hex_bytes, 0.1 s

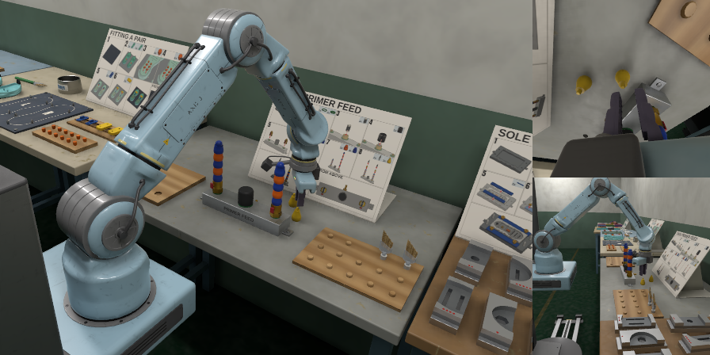R 128 593 1009, 0 100 0, 12 0 -99, 18. Base. Camera 662, 3 47 88, 100 -7 0

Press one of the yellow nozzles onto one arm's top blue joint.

8007FC81C800800800C02800800800
